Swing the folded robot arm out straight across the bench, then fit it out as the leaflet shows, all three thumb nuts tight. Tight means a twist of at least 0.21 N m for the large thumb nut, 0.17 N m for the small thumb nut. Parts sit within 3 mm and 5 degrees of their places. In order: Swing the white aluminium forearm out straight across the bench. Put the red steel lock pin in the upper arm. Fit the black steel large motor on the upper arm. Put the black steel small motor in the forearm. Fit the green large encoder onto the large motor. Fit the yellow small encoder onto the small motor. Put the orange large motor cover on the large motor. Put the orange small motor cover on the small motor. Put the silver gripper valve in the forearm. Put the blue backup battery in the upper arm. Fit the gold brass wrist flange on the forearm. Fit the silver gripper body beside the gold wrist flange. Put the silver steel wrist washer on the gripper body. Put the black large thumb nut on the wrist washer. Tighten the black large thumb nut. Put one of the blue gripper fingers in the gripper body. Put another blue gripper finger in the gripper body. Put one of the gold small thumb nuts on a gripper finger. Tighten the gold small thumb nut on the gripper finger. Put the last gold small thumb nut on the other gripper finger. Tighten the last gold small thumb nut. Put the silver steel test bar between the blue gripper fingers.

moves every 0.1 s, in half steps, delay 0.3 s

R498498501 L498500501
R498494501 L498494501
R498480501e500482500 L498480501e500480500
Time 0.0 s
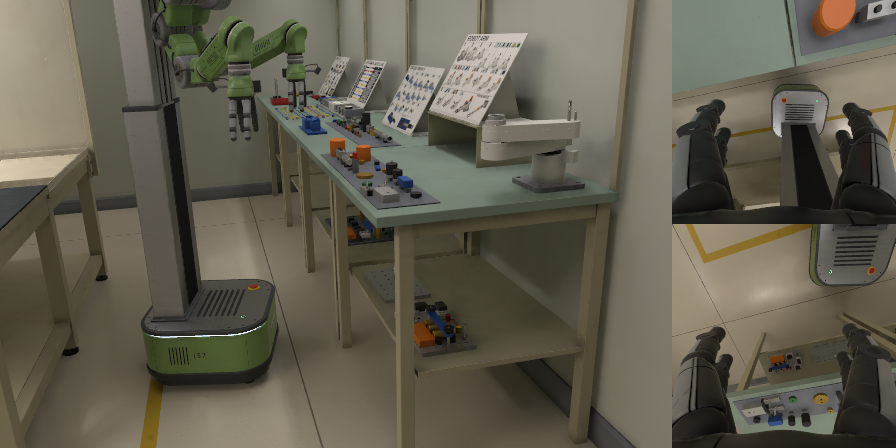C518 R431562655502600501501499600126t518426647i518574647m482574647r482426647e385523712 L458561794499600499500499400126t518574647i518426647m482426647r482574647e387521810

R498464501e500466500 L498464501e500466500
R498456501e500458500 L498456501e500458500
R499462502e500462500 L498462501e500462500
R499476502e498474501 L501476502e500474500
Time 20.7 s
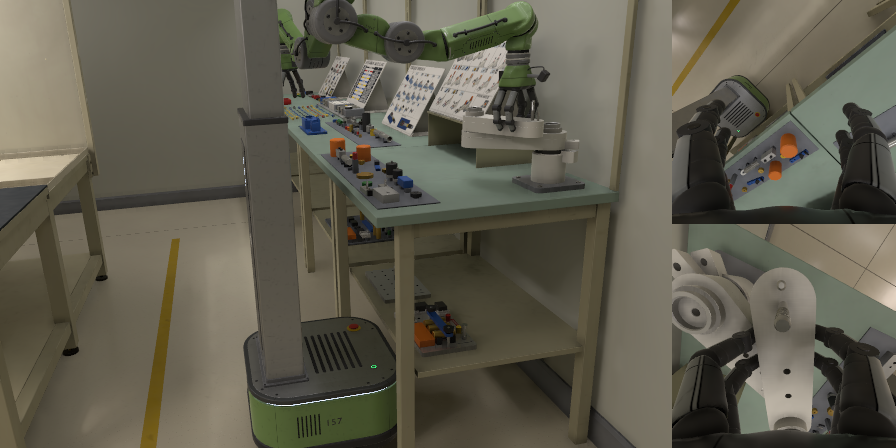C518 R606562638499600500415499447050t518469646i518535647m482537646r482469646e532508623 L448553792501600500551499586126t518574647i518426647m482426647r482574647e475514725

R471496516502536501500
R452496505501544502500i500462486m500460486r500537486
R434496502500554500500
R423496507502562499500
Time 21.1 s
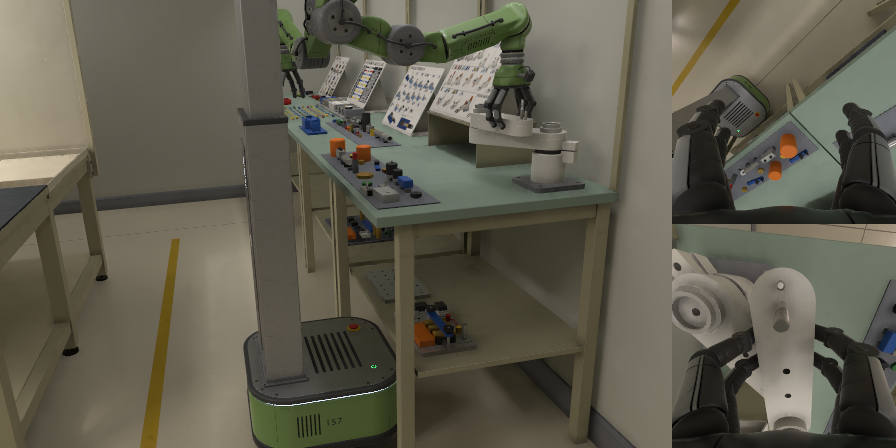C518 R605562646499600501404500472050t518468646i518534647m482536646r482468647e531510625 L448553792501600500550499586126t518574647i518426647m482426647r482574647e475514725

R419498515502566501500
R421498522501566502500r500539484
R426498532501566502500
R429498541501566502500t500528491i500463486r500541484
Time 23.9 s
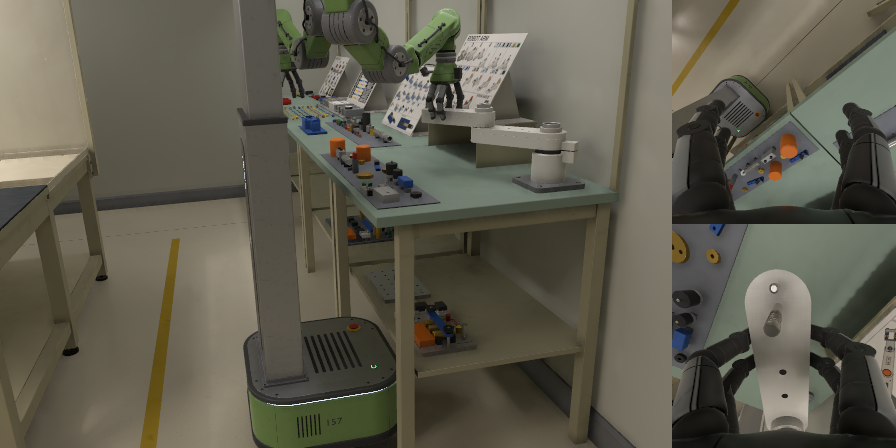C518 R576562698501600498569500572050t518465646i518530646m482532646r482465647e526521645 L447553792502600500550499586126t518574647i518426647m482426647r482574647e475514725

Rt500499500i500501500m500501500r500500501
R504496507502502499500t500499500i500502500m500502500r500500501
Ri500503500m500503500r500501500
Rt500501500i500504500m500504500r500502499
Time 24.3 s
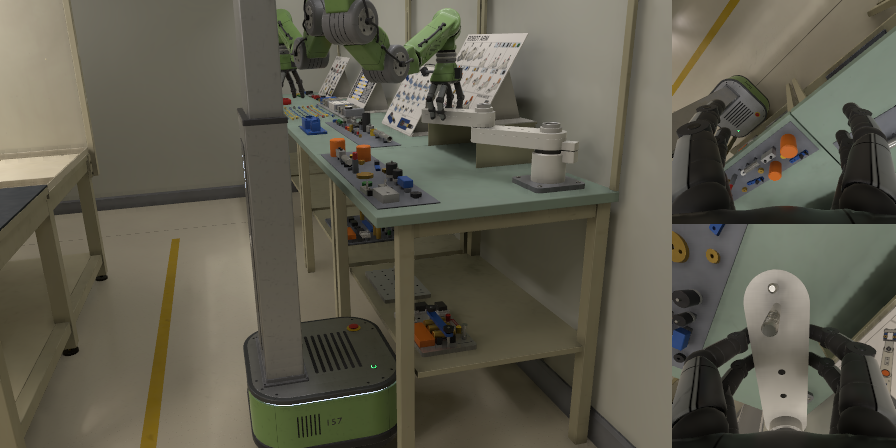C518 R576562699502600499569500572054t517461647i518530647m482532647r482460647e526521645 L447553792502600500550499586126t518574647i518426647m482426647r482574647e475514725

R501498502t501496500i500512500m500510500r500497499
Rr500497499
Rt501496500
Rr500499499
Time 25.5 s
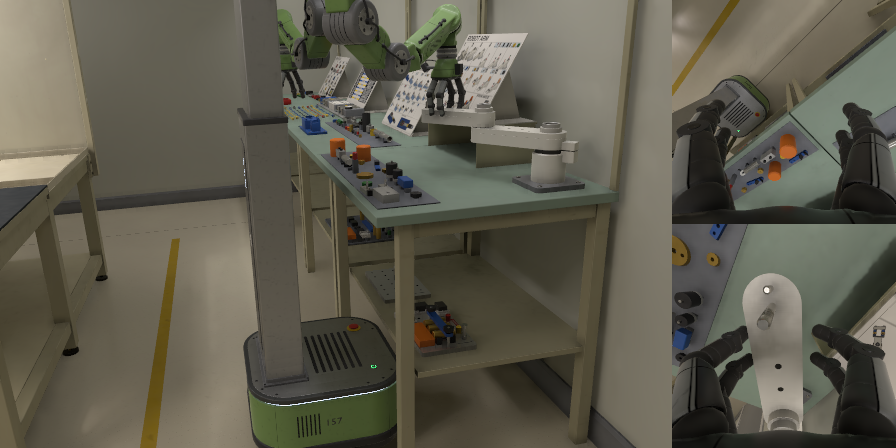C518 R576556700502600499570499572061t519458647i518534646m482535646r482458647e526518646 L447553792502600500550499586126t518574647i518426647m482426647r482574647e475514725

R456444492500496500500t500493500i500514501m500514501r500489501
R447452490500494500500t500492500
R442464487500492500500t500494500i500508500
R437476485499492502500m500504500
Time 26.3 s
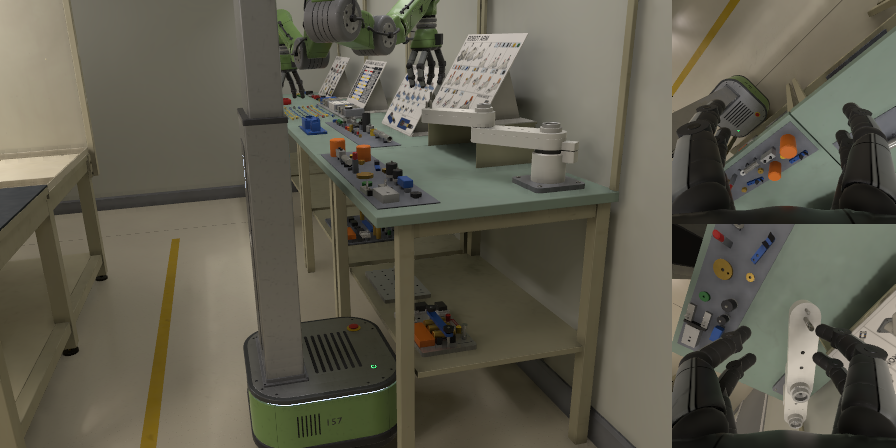C518 R558538697502600500564499577072t519456647i518543647m482544646r482457647e515502638 L447553792502600500551499586126t518574647i518426647m482426647r482574647e475514725

R459568479501488502500
R454586478501488502500
R446596478500486500500
R436598479500486500500
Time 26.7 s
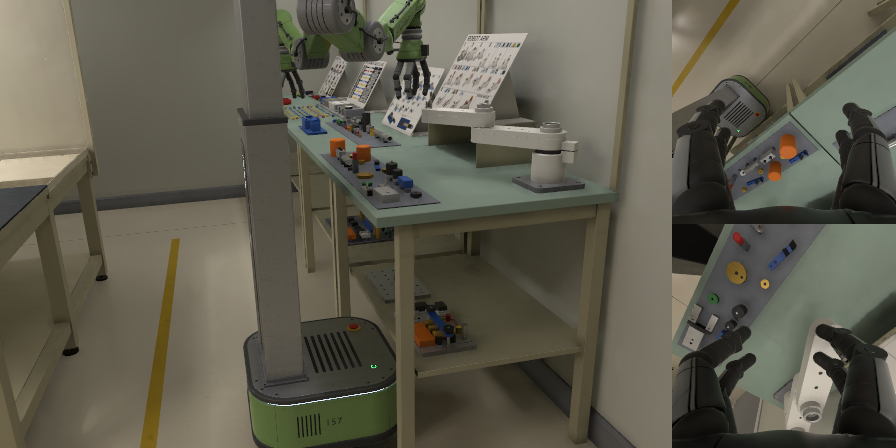C518 R548549694502600500557499582072t519456647i518544647m482544646r482457646e509509630 L447553792502600500551499586126t518574647i518426647m482426647r482574647e475514725

R434592479500488500500
R439580484500490500500
R451564489501494502500
R469548492
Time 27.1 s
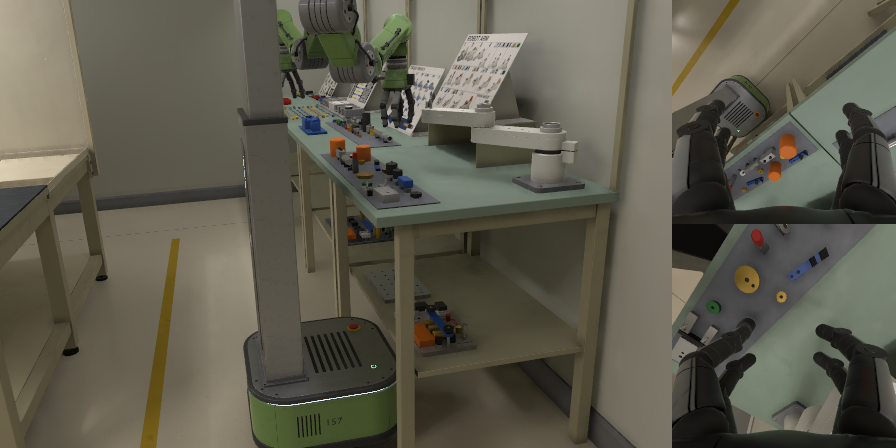C518 R536569690502600499549499587072t519456647i518544647m482544646r482457646e502521621 L447553792502600500550499586126t518574647i518426647m482426647r482574647e475514726

R484530494
R493512498502498499500
hold
R499500498500500500500
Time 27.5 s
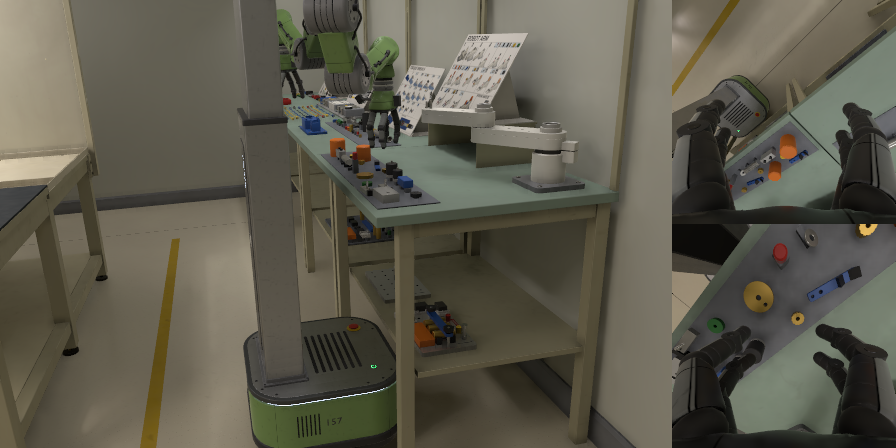C518 R528580688502600499547500588072t519456647i518544647m482544646r482457646e500525617 L447553792502600500550499586126t518574647i518426647m482426647r482574647e475514726

hold
hold
hold
hold
R503500497
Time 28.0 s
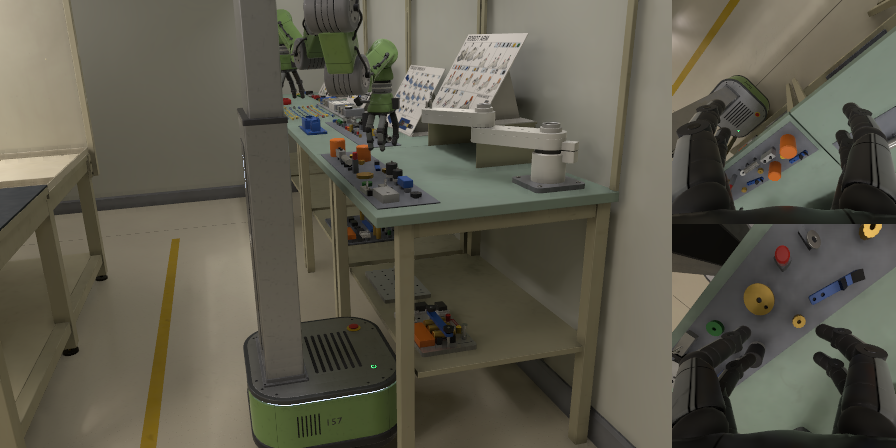C518 R528580688502600500546499589072t519456647i518544647m482544646r482457646e500525616 L447553792502600500550499586126t518574647i518426647m482426647r482574647e475514726

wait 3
B499501505
B494502519
B488504537
B484505550
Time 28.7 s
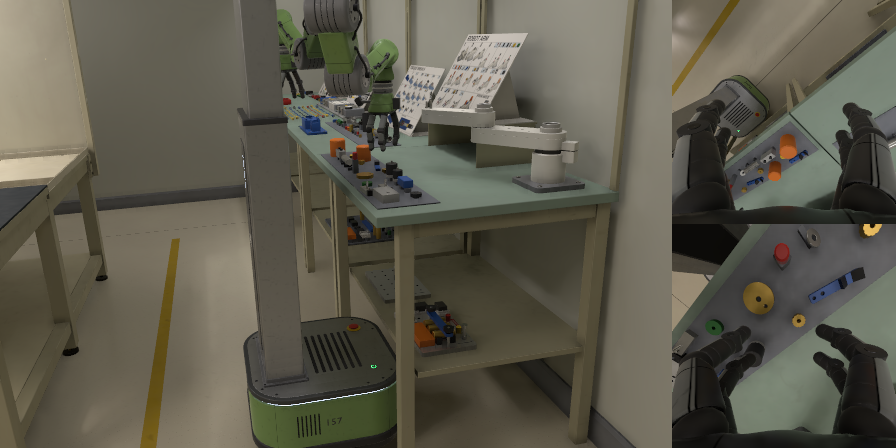C518 R528580688502600500546499589072t519456647i518544647m482544646r482457646e500525617 L447553792502600500550499586126t518574647i518426647m482426647r482574647e474514726

B482506556
B483506552
B487504540
B494502521
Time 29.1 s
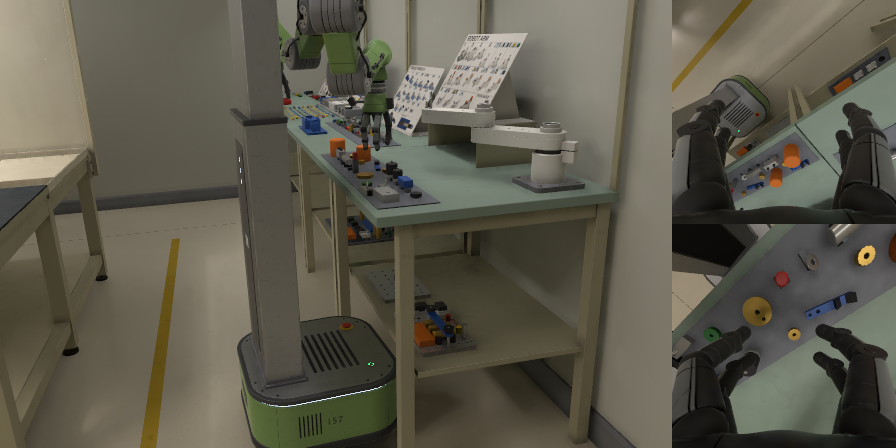C518 R520580695502600500536500593072t519456647i518544647m482544646r482457646e499525621 L427553789501600500540499592126t518574647i518426647m482426647r482574647e460514726

hold
hold
hold
hold
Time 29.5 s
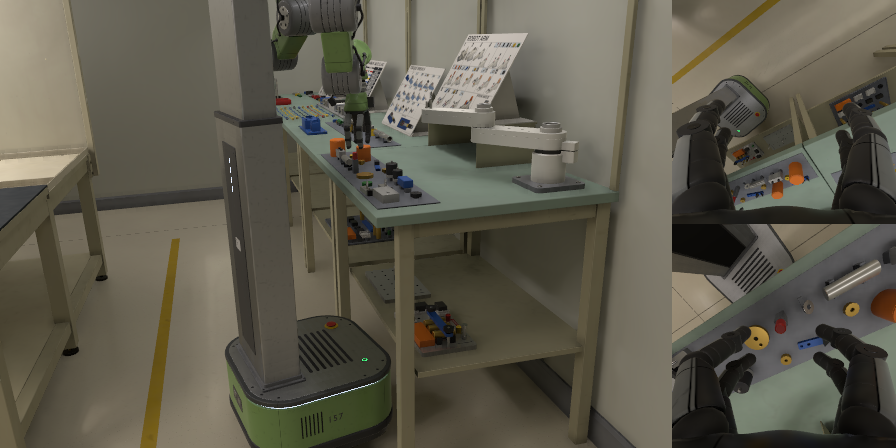C518 R510580700502600500526499596072t519456647i518544647m482544646r482457646e498525624 L408553785502600500531499595126t518574647i518426647m482426647r482574647e451514725

hold
hold
hold
hold
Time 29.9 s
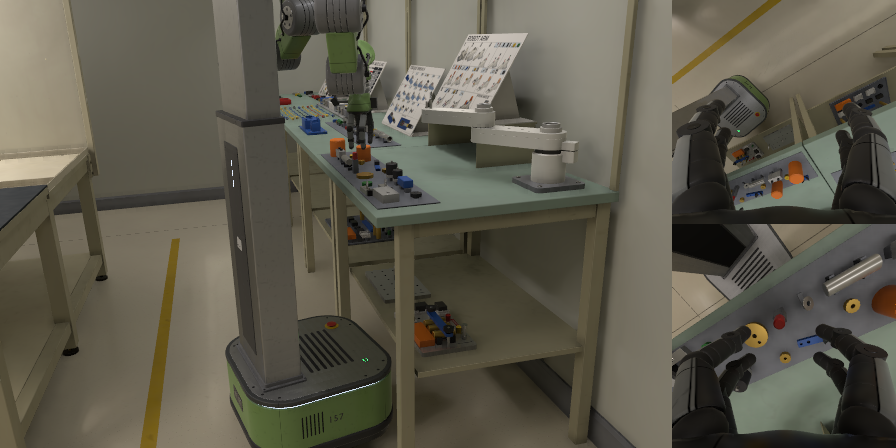C518 R512580700502600500527500596072t519456647i518544647m482544646r482457646e499525624 L411553785501600500531499595126t518574647i518426647m482426647r482574647e451514726

hold
Rt500504500i500496500m500496500r500504500
R501502498t500510500i500491500m500490500r500510500
R502512493t500512500i500488500m500488500r500512500
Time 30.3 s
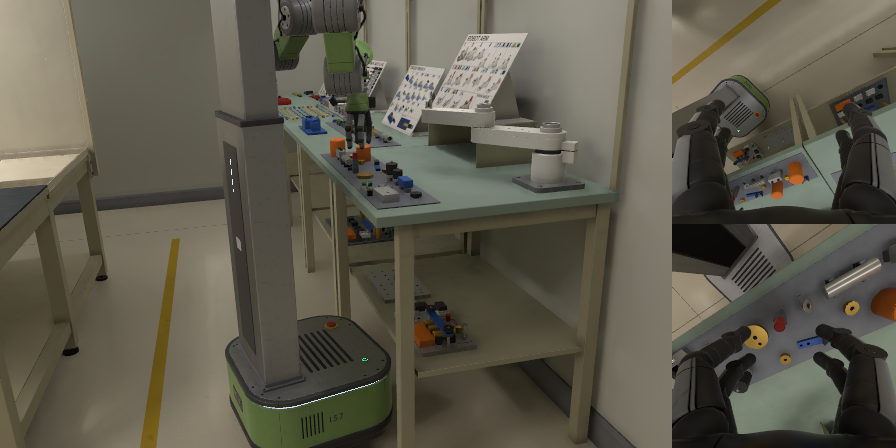C518 R511580700502600500526499596072t519456647i518544647m482544646r482457646e499525624 L410553785502600500531499595126t518574647i518426647m482426647r482574647e451514726

R503524489t500512500i500488500m500488500r500512500
R503532489t500512500i500488500m500488500r500512500
R502532491t500508500i500492500m500492500r500508500
R501526496t500504499i500493499m500494499r500506499
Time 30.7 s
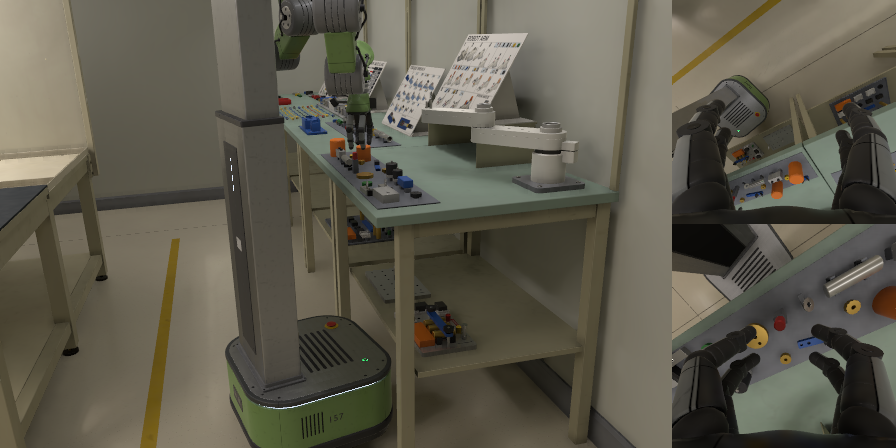C518 R512582700502600500527500596053t519466647i518535647m482535646r482466647e498526623 L410553785502600500531499595126t518574647i518426647m482426647r482574647e451514726

R501518498502500499500t500502500i500498500m500499500r500501500
R499510498t500501500i500499500m500499500r500501500
Rt500506499i500493498m500493498r500507498
Rt500502500i500498500m500499500r500502500
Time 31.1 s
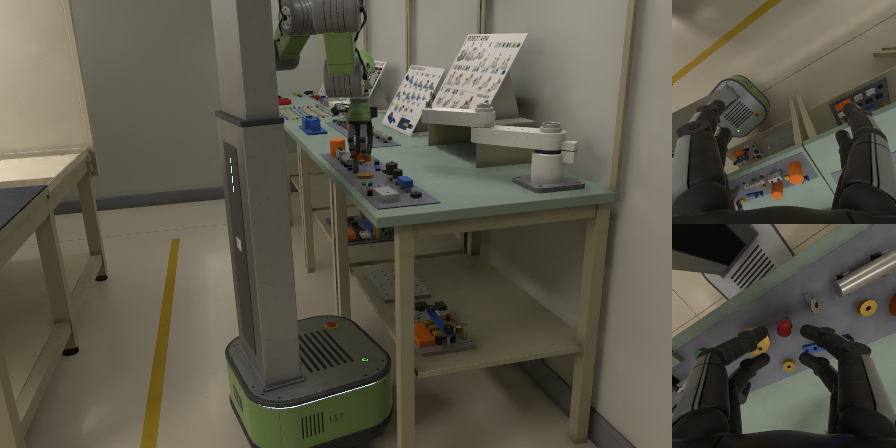C518 R512588699502600500527500596034t519475646i518525646m482525646r482475646e498527622 L410553785502600500531499595126t518574647i518426647m482426647r482574647e451514726

Rt500502500i500497500m500498500r500502500
R501500498t500500501i500500501m500501501r500499501
Rt500504501i500496501m500497501r500503501
Ri500496500
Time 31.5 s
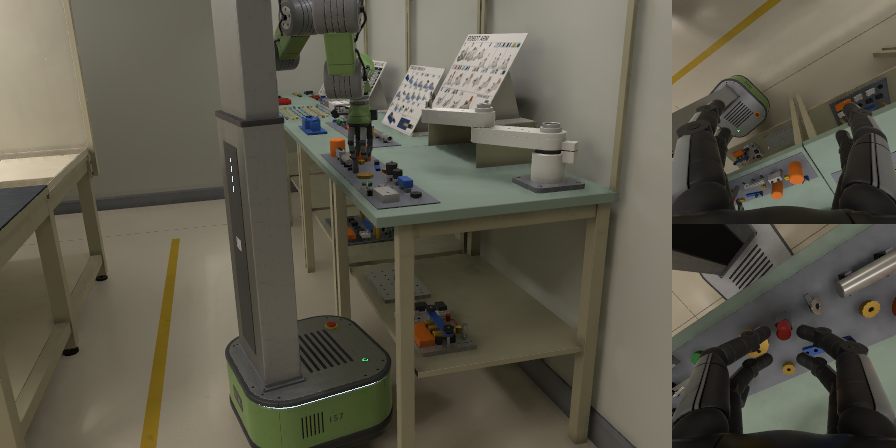C518 R512589699502600501527499596027t519479646i518522646m482523646r482478646e498527622 L410553785502600500531499595126t518574647i518426647m482426647r482574647e451514726

Rt500505500i500495500m500496500r500504500
Rt500506500i500495500m500495500r500505500
Rt500506500i500495500m500495500r500505500
Rt500506500i500495500m500495500r500505500
Rt500501499i500499500m500495500r500505500
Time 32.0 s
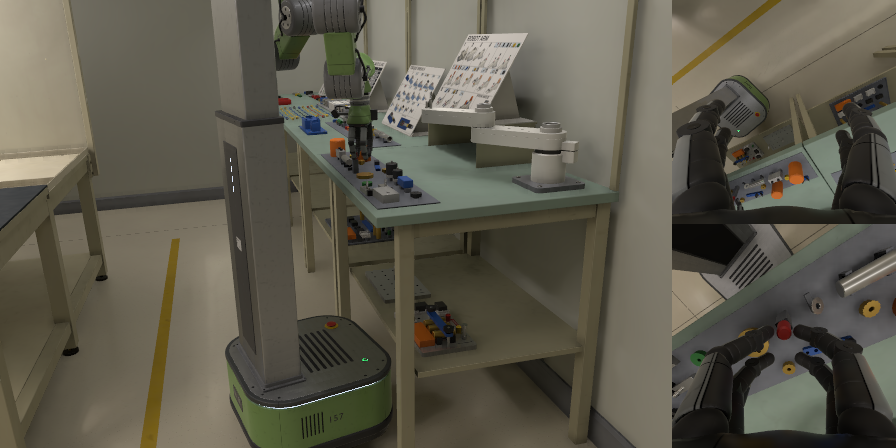C518 R512589699502600501527499596018t519483647i518517647m482520647r482481647e498527622 L410553785502600500531499595126t518574647i518426647m482426647r482574647e451514726

Rm500495500r500505500
Rm500495500r500505500
Rm500495500r500505500
Rm500495500r500505500
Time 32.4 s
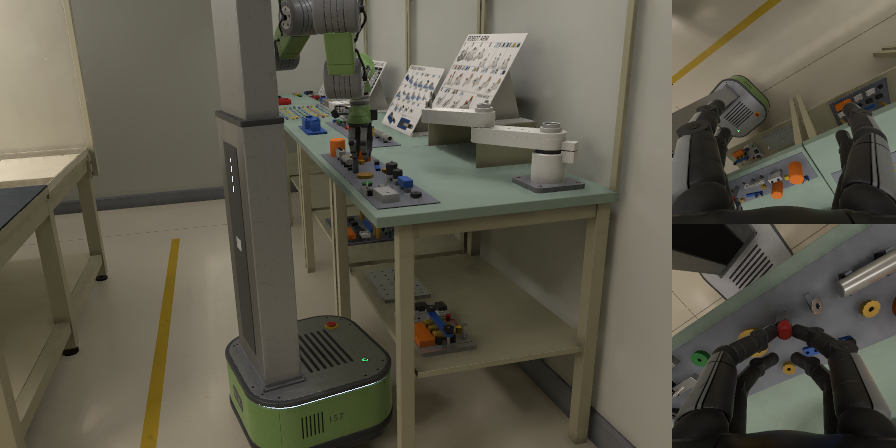C518 R512589699502600501527499596013t519486647i518516647m482514647r482487647e498527622 L410553785502600500531499595126t518574647i518426647m482426647r482574647e451514726

Rm500495500r500505500
Ri500498499m500497500r500502500
Rt500505498i500491497m500494497r500507497
R500498500t500509497i500486495m500489494r500512494
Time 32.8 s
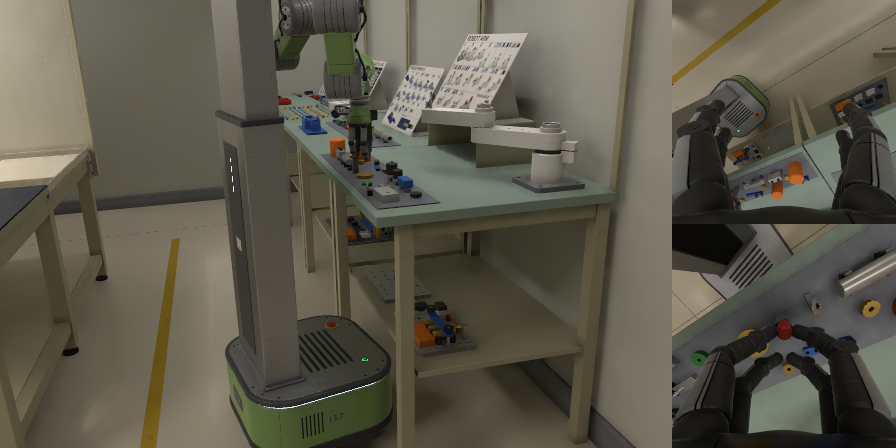C518 R512589699502600501527499596014t519486647i518516647m482508647r482492647e498527622 L410553785502600500531499595126t518574647i518426647m482426647r482574647e451514726

R500486500t500508497i500489496m500491495r500509495
R499470498t500508497i500489496m500491496r500509495
R501452498m500491496
R501442498t500508497r500510496
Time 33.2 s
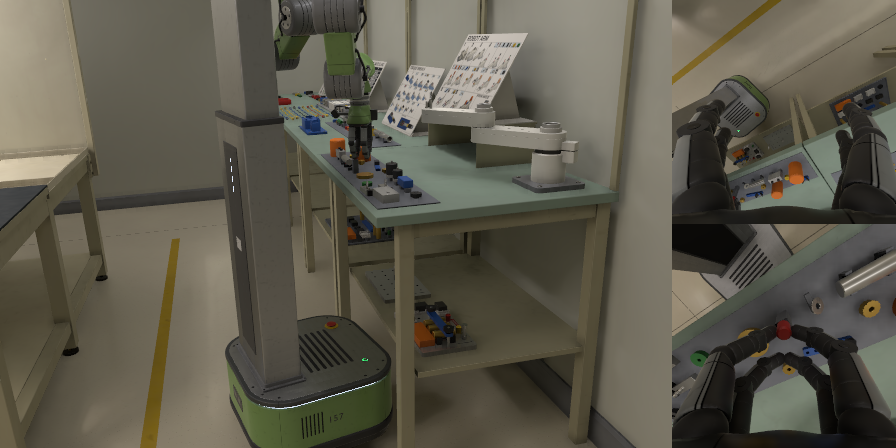C518 R512589699502600500527499596011t519487646i518514647m482506646r482494646e498527622 L410553785502600500531499595126t518574647i518426647m482426647r482574647e451514726

R500446500t500509496i500487495m500490495r500511495
R499460498t500510496i500486494m500488494r500513494
R499478498t500512495i500484493m500486493r500514493
hold
